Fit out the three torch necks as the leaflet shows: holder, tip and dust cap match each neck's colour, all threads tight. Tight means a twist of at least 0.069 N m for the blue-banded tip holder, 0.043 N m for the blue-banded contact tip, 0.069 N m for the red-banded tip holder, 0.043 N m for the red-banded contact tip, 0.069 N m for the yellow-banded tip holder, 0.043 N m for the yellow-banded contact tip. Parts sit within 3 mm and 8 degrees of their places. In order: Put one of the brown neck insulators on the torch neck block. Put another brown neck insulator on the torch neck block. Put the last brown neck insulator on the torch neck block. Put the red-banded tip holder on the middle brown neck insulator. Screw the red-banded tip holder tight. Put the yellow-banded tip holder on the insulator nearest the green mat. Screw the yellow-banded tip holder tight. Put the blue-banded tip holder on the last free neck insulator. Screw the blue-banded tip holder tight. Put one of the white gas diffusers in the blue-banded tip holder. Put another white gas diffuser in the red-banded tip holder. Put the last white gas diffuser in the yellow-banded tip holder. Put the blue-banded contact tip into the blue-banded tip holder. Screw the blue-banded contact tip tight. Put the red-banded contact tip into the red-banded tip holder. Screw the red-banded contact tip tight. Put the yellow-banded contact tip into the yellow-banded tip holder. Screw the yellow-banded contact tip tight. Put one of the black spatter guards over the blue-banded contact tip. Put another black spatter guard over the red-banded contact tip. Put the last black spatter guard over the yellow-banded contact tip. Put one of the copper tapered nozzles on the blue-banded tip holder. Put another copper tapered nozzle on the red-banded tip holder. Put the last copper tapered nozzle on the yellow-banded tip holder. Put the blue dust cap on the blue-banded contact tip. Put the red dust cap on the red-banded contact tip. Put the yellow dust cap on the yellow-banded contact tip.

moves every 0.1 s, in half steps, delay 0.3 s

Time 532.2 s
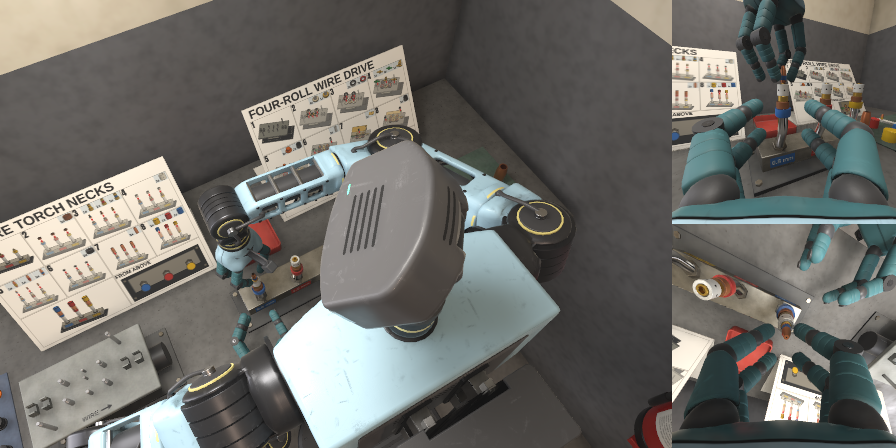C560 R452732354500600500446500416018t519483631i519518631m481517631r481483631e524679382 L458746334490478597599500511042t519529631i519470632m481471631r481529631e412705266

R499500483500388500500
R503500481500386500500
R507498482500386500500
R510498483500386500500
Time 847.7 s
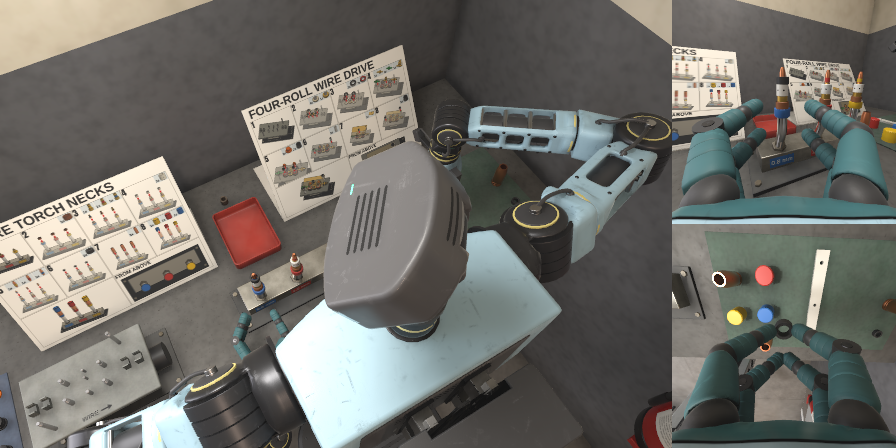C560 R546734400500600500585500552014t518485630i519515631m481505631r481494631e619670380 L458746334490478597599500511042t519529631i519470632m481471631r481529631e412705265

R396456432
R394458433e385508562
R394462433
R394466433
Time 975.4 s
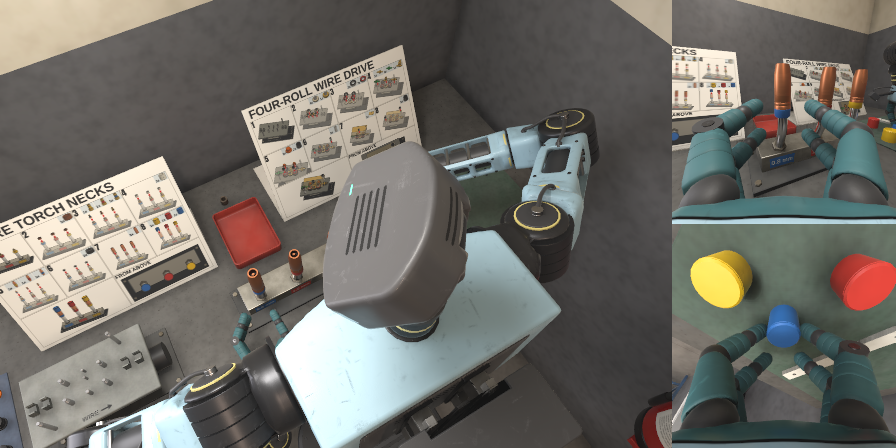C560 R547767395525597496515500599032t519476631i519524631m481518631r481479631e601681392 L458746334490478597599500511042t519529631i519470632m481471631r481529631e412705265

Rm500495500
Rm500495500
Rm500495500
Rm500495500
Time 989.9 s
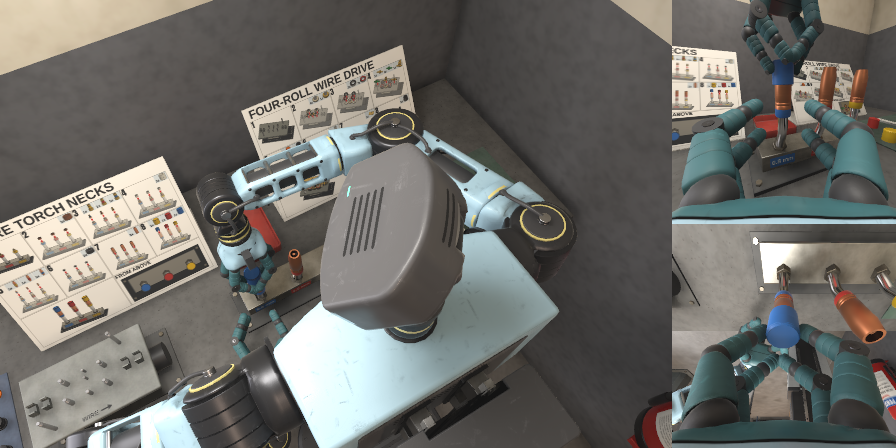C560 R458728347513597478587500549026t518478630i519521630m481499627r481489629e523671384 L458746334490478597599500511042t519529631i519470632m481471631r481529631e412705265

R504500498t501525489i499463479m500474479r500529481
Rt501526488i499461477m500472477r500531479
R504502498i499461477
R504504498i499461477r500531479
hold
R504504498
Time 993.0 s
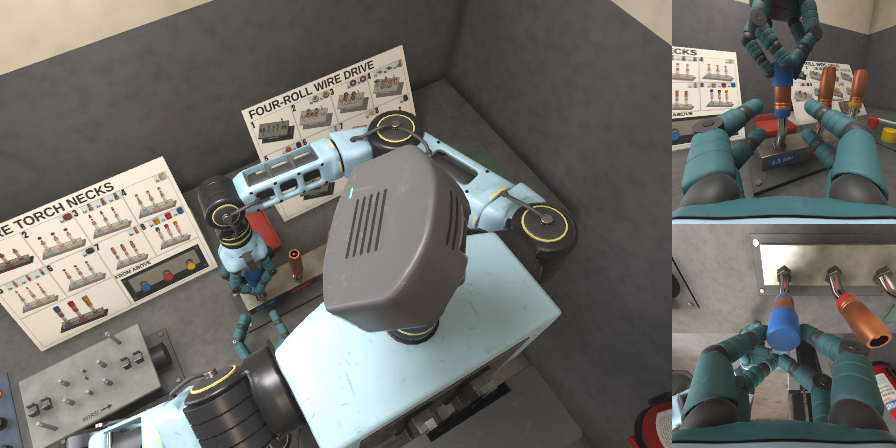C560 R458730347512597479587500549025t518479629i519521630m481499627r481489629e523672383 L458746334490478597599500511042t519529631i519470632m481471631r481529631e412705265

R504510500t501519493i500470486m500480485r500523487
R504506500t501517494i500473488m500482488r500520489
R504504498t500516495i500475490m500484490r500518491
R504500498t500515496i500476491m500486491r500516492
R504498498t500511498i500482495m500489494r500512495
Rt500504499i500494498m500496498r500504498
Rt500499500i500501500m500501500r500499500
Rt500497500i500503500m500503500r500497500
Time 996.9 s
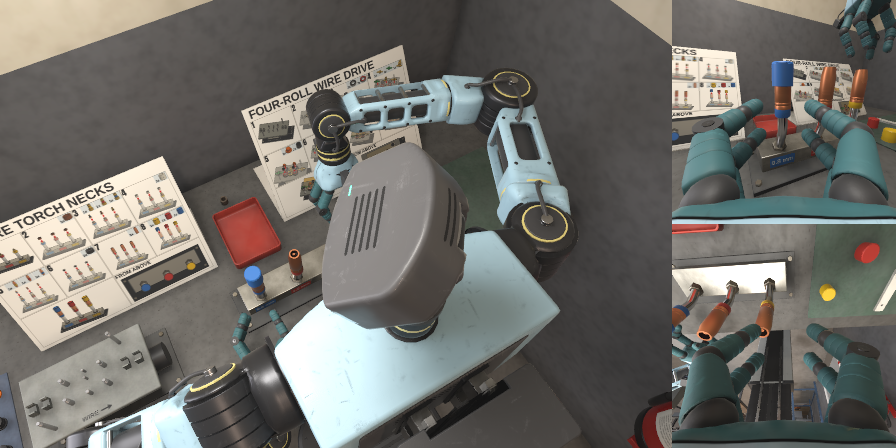C560 R507719385510597477590501543046t518469631i519531631m481531631r481469631e575667401 L458746334490478597599500511042t519529631i519470632m481471631r481529631e412705265

R586582567502506499500
R585582565502504499500
R584582566502504499500
R579582566502504499500
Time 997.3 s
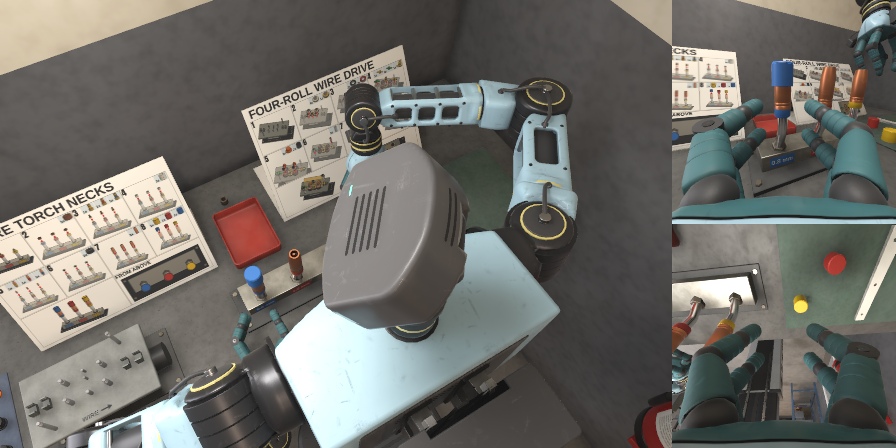C560 R519729395510597476592501540046t518469631i519531631m481531631r481469631e589671398 L458746334490478597599500511042t519529631i519470632m481471631r481529631e412705265

R564588557502504499500
R547596543502504499500e510518493
R528592525502504499500
R515580509
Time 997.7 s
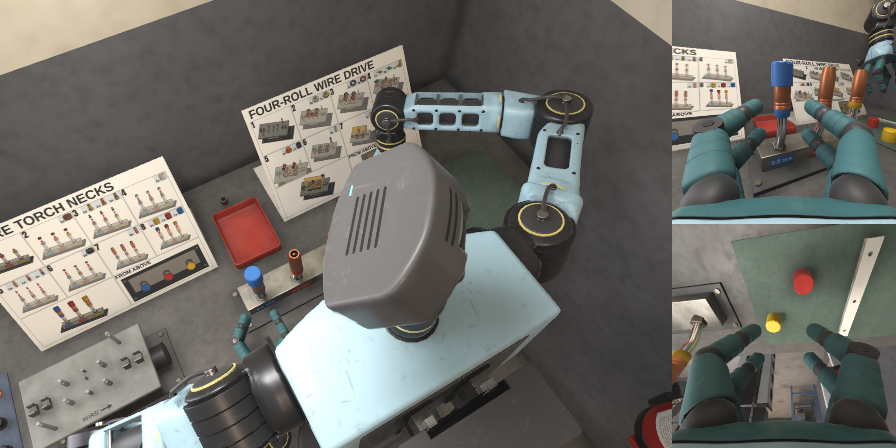C560 R531743406510596476592500538046t518469631i519531631m481531631r481469631e597675395 L458746334490478597599500511042t519529631i519470632m481471631r481529631e412705265

R507560501
R504544498
R503526497
hold
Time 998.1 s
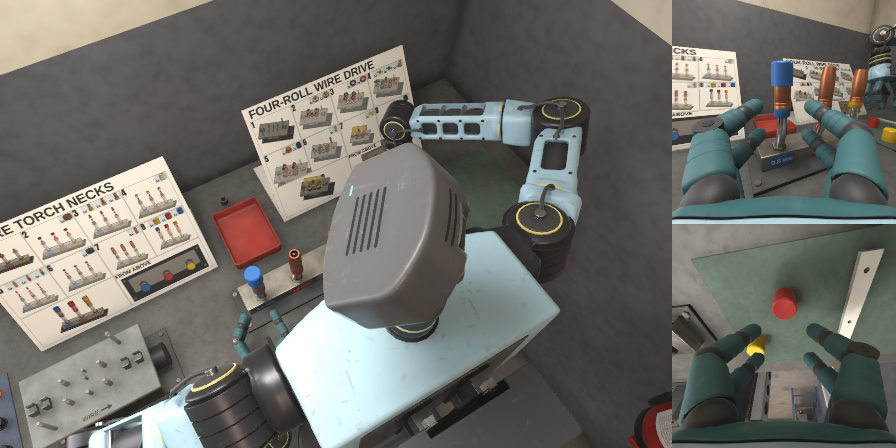C560 R535756409510596475593500536046t518469631i519531631m481531631r481469631e596678395 L458746334490478597599500511042t519529631i519470632m481471631r481529631e411705265

hold
hold
hold
hold
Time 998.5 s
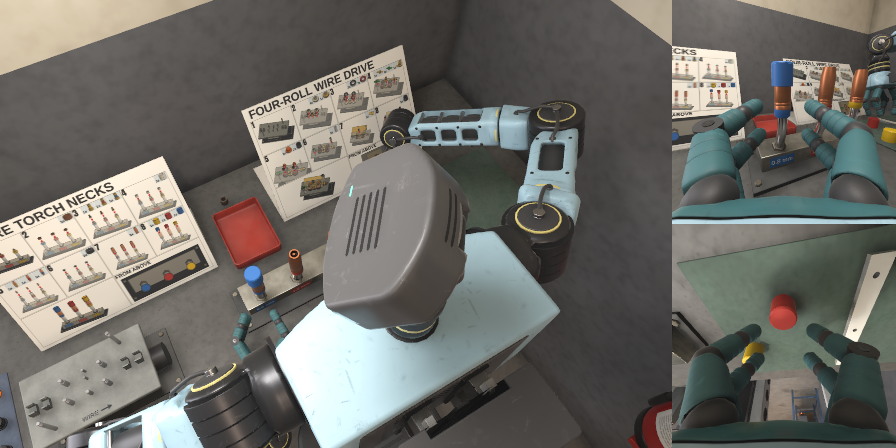C560 R535760409510597476593500536046t518469631i519531631m481531631r481469631e596679395 L458746334490478597599500511042t519529631i519470632m481471631r481529631e411705265

R499498498
R497498497
hold
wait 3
R501502497
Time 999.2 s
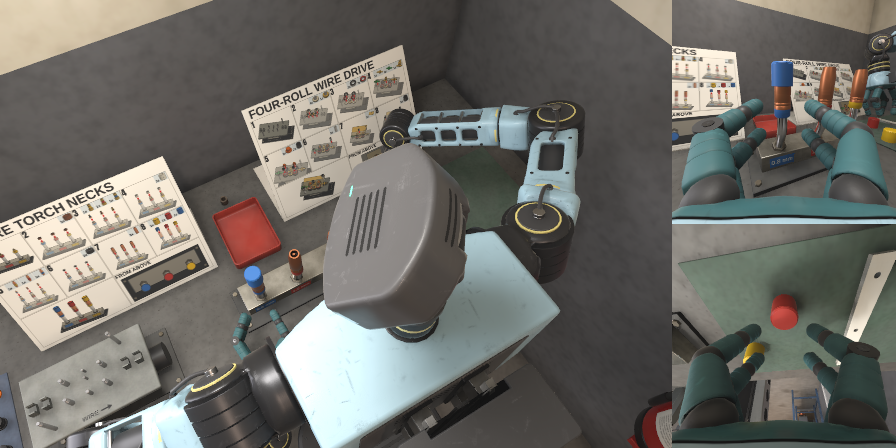C560 R535760409510597476593500536046t518469631i519531631m481531631r481469631e596679395 L458746334490478597599500511042t519529631i519470632m481471631r481529631e411705265

R501506497
R500512496
R500514496
R500514496
R501514497
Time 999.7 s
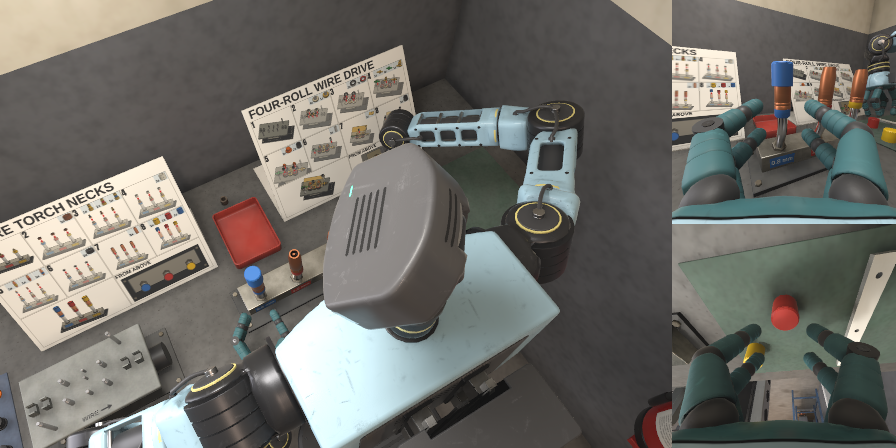C560 R535761409510597476593500536046t518469631i519531631m481531631r481469631e596680395 L458746334490478597599500511042t519529631i519470632m481471631r481529631e411705265

R501514497
R501516497
R501516497
R502516499
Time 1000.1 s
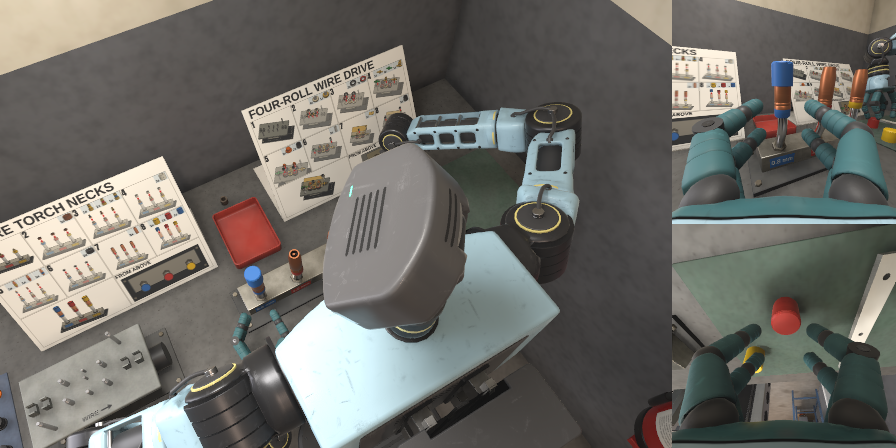C560 R535763408510597476593500536046t518469631i519531631m481531631r481469631e595681395 L458746334490478597599500511042t519529631i519470632m481471631r481529631e411705265

R502514499
R501512497
R501512497
R501510497
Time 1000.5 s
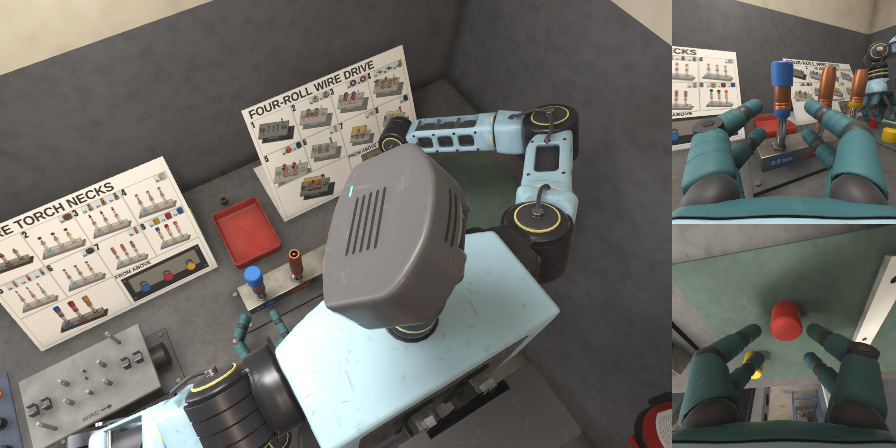C560 R535766408510597476593500536046t518469631i519531631m481531631r481469631e594682395 L458746334490478597599500511042t519529631i519470632m481471631r481529631e411705265

hold
hold
hold
hold
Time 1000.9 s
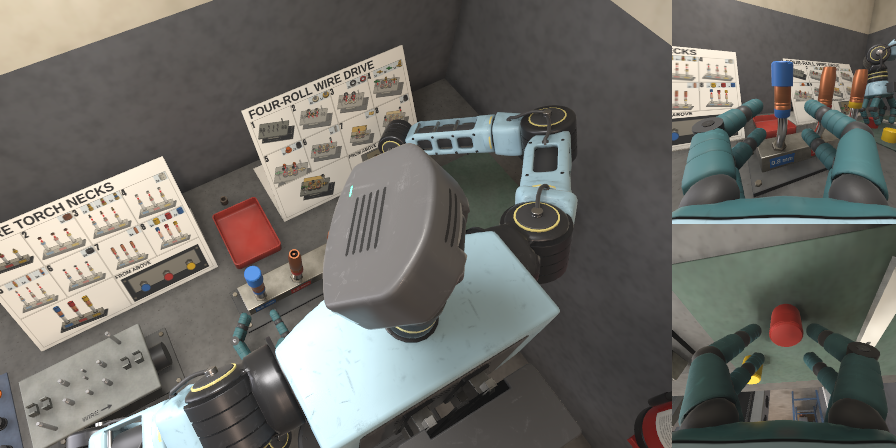C560 R535768408510597476593500536046t518469631i519531631m481531631r481469631e594682395 L458746334490478597599500511042t519529631i519470632m481471631r481529631e411705265

hold
hold
R502500499
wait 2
R502500499t500505500i500496500m500495500r500505500
hold
Rt500505500i500496500m500495500r500505500
Rt500505500i500496500m500495500r500505500
Rt500505500i500496500m500495500r500505500
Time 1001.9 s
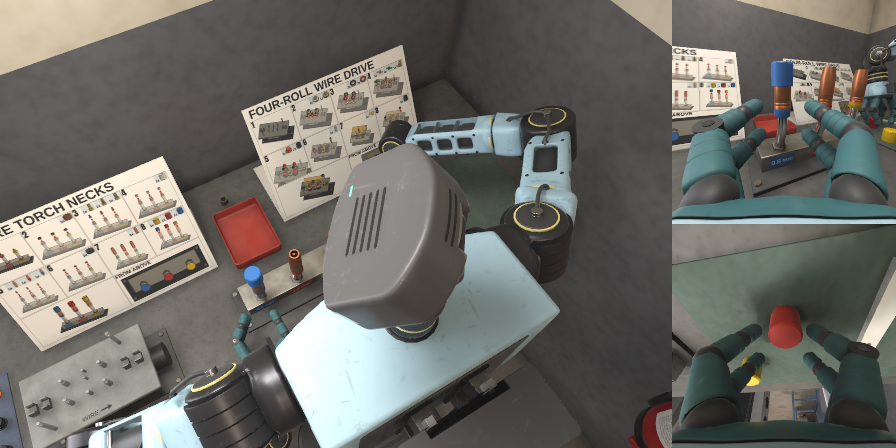C560 R535768408509597476593500536040t518472631i519529631m481528631r481472631e594682395 L458746334490478597599500511042t519529631i519470632m481471631r481529631e411705265

Rt500505500i500496500m500495500r500505500
Rt500505500i500496500m500495500r500505500
Rt500501500i500501500m500495500r500505500
Rm500495500r500505500
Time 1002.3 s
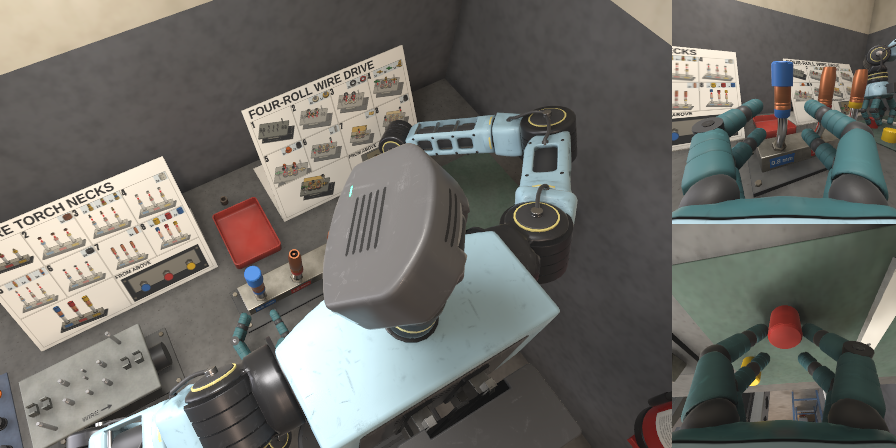C560 R535768408509597476593500536031t518478631i519525631m481523631r481477631e594682395 L458746334490478597599500511042t519529631i519470632m481471631r481529631e411705265

Rt500499500m500495500r500505500
Rm500495500r500505500
Rm500495500r500505500
Rm500495500r500505500
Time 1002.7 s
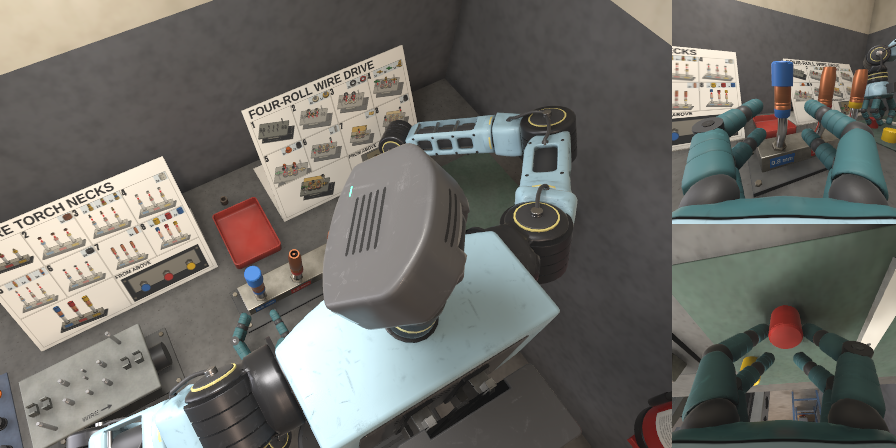C560 R535768408509597476593500536032t518478631i519526631m481517631r481483631e594682395 L458746334490478597599500511042t519529631i519470632m481471631r481529631e411705265

Rm500495500r500505500
Rm500495500r500505500
Rm500495500r500505500
Rm500495500r500505500
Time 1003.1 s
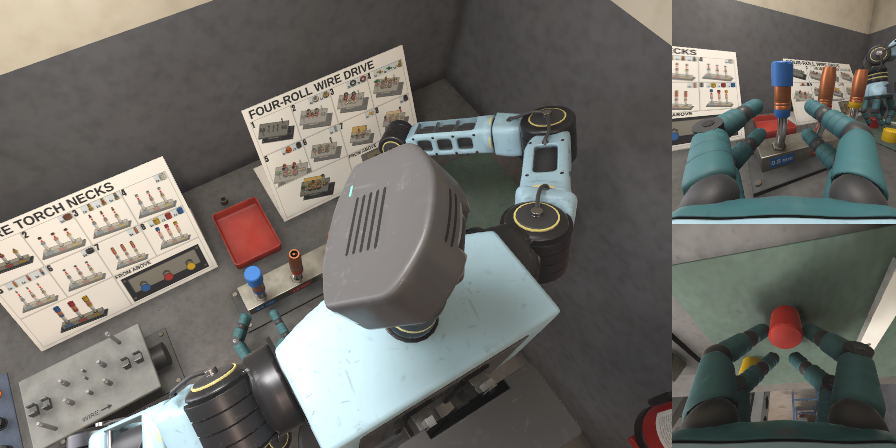C560 R535768408509597476593500536032t518478631i519526631m481512631r481488631e594682395 L458746334490478597599500511042t519529631i519470632m481471631r481529631e411705265

Rm500495500r500505500
Rt500504499i500496500m500497499r500503499
Rt500508498i500489498m500491496r500509496
Rt500503500i500496501m500497500r500503500
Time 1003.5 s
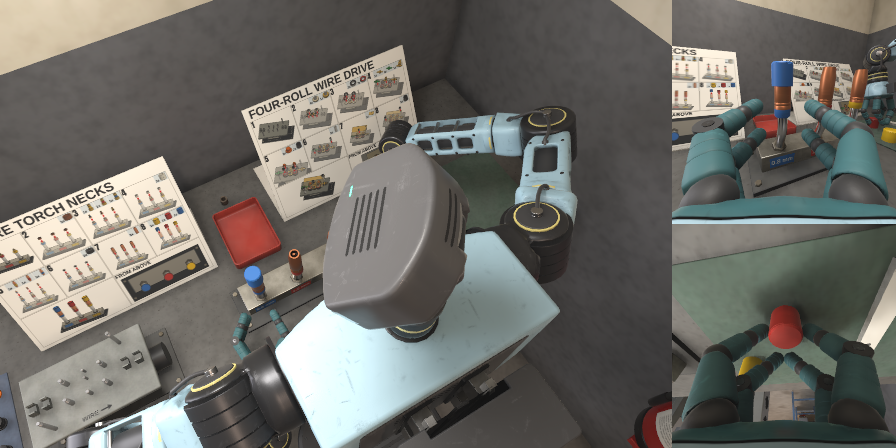C560 R535768408509597476593500536032t518478631i519526631m481507631r481493631e594682395 L458746334490478597599500511042t519529631i519470632m481471631r481529631e411705265

Rt500503499i500495499m500494498r500506498
Rt500507498i500489497m500488495r500512495
Rt500511496i500483494m500483491r500517491
hold
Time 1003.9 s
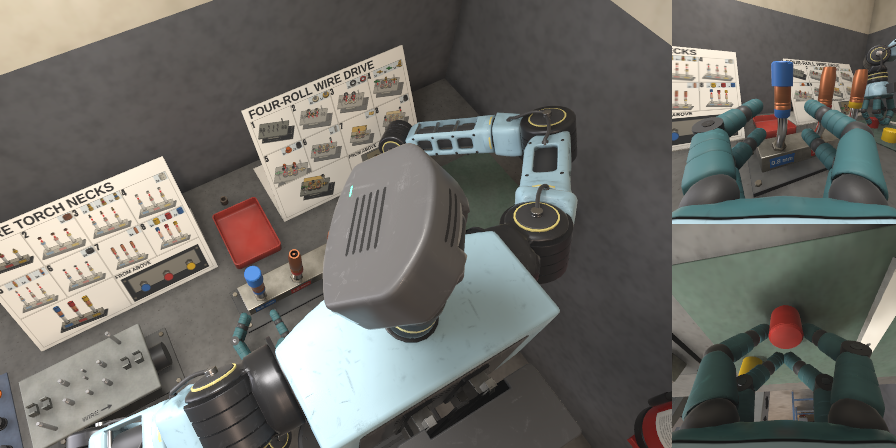C560 R535768408510597476593500536029t518479631i519525632m481506632r481493632e594682395 L458746334490478597599500511042t519529631i519470632m481471631r481529631e411705265

Rt500511497i500483495m500483491r500517491
hold
Rr500517491
R502496499
R499490498
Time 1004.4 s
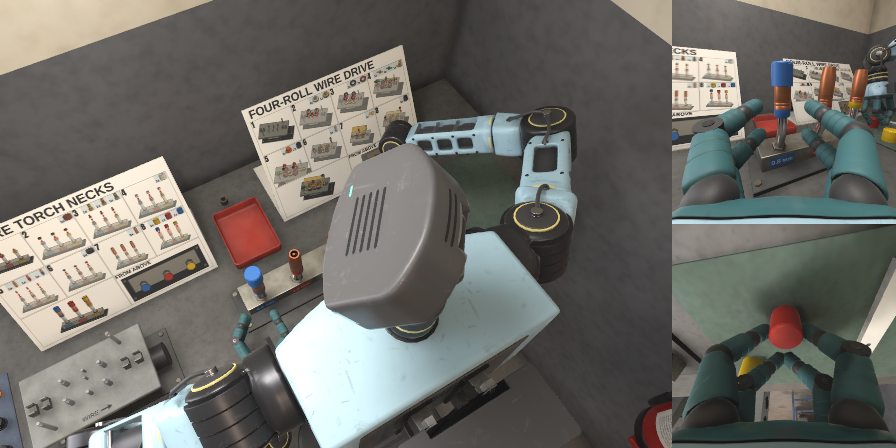C560 R535768408510597476593500536027t518480631i519524631m481505631r481494631e594682395 L458746334490478597599500511042t519529631i519470632m481471631r481529631e411705265

R499480498
R499466498
R501448497
R501430497
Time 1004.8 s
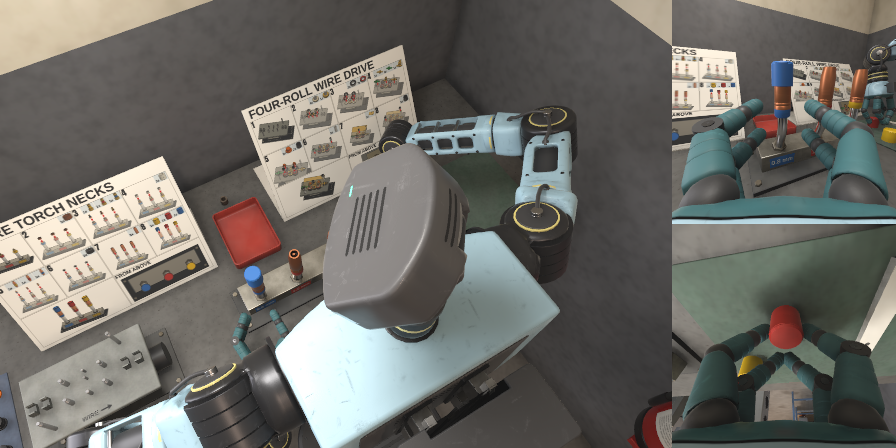C560 R535766408509597476593500536027t518481631i519524631m481505631r481494631e594682395 L458746334490478597599500511042t519529631i519470632m481471631r481529631e411705265

R495412493
R486396489500498500500
R472390477
R458394464500496500500
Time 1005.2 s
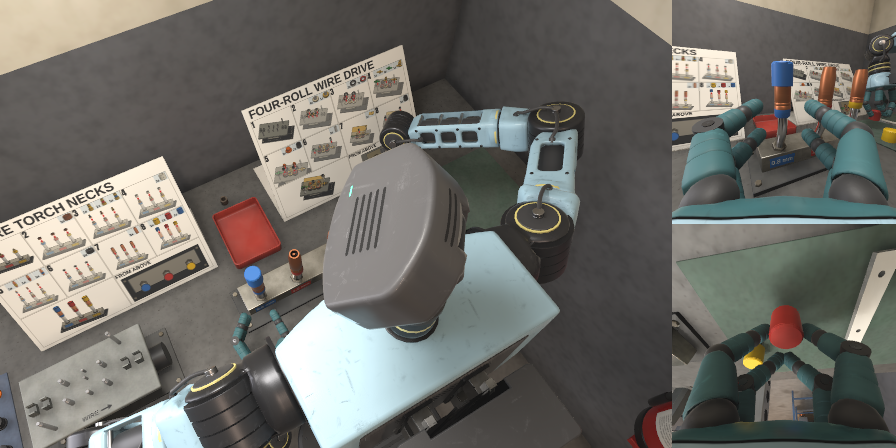C560 R535757408509597477593500536027t518481631i519524631m481505631r481494631e597678394 L458746334490478597599500511042t519529631i519470632m481471631r481529631e411705265

R442402449499496498500
R433412438497494499500
R429416433e446476522
R426418430497496499500e440474522
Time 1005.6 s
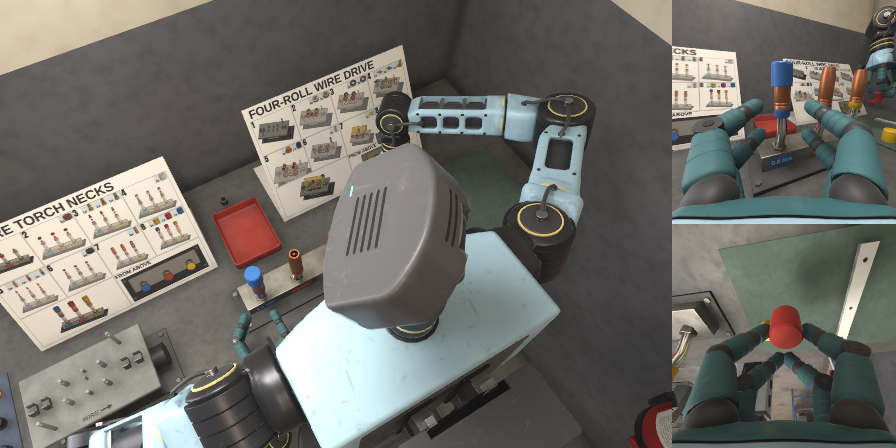C560 R529740404509597477593500538027t518481631i519524631m481505631r481494631e596674396 L458746334490478597599500511042t519529631i519470632m481471631r481529631e411705265

R424418431500496500500
R426418430500496500500
R425424428498496501500
R421436425498496501500
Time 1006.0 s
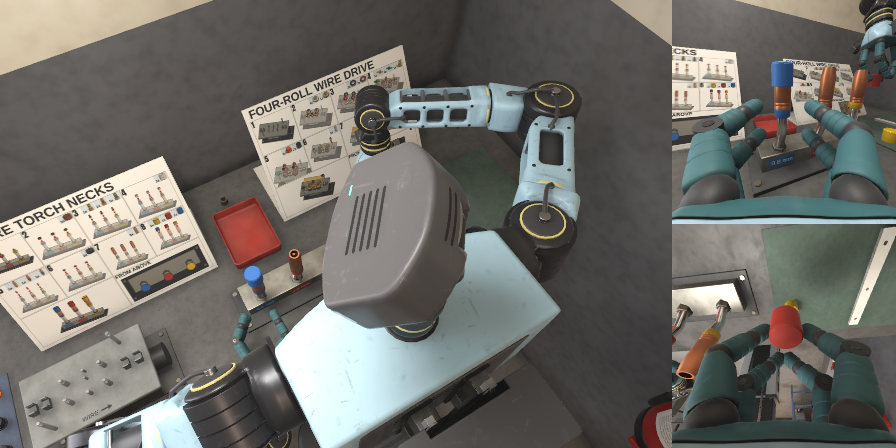C560 R516725392511597477591499541027t518481631i519524631m481505631r481494631e587670399 L458746334490478597599500511042t519529631i519470632m481471631r481529631e412705265

R415454422498496501500
R411472417498496501500
R407486414500496500500
R408496410500496500500
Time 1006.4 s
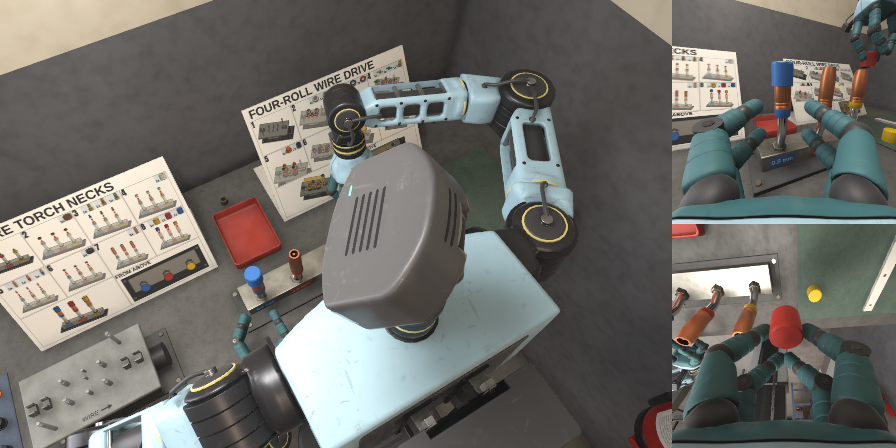C560 R504716382511597477591500542027t518481631i519524631m481505631r481494631e574667401 L458746334490478597599500511042t519529631i519470632m481471631r481529631e412705265

R409500411500496500500
R414504418499496503500
R426510430e413498475
R443518444
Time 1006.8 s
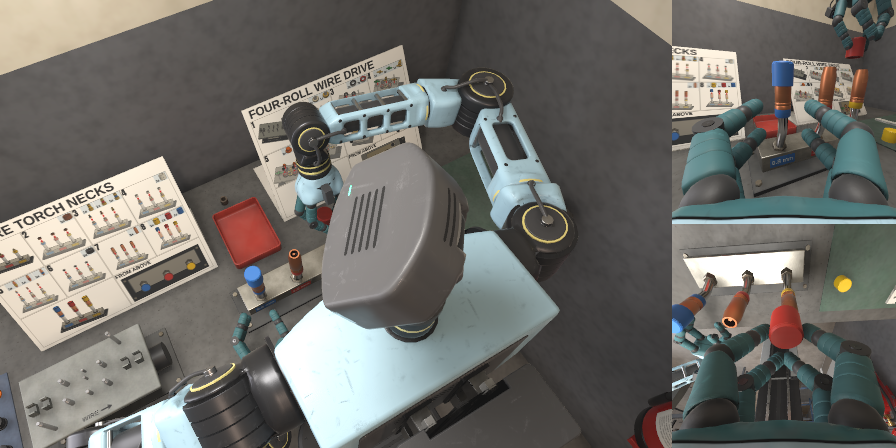C560 R487714366513597478589499545027t518481631i519524631m481505631r481494631e556666400 L458746334489478597599500511042t519529631i519470632m481471631r481529631e412705265

R462524462
R478526479
R492520492
R499512498
